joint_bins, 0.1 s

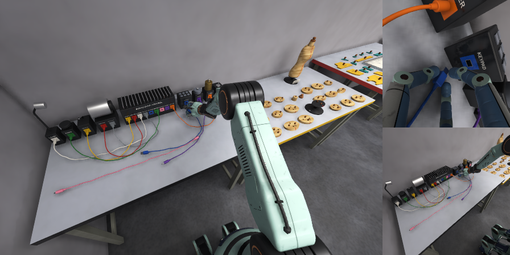R joints 12 54 79 -58 -26 102, 747 -80 24, 80 19 -57, 47 -79 39, 21, tips 0 -21 147, 12 7 147, -18 10 147. Torso joints 255. Base. Camera 47 181 681, 62 -24 -75, -37 -93 0

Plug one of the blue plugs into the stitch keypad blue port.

130 129 127 123 122 128 38 128 128 128 128 128 128 128 128 128 128 128 128 128
